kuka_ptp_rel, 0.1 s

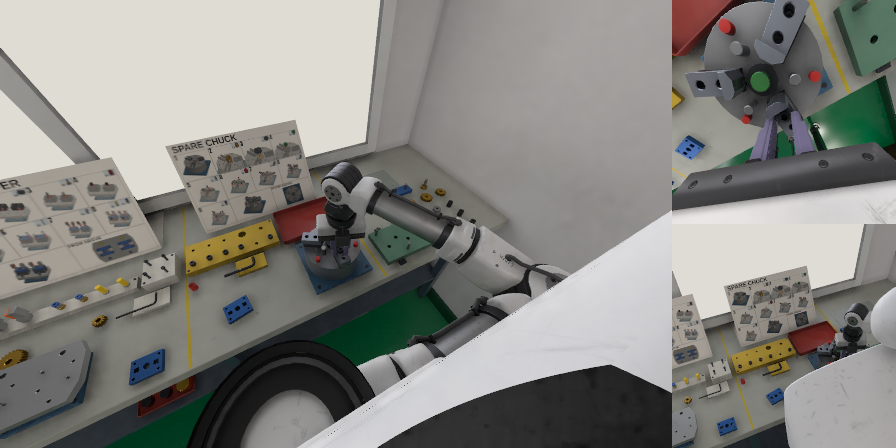R joints 97 87 -83 131 92 -97 53, 548 -195 974, 0 0 -100, -34 -94 0, 21. Torso joints 684. Base. Head -26 49. Camera 240 -34 1473, 60 -29 -75, -44 -90 0

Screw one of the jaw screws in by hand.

PTP_REL {A1 0.06, A2 -0.19, A3 0.08, A4 0.02, A5 -0.05, A6 -0.18, A7 -4.04}
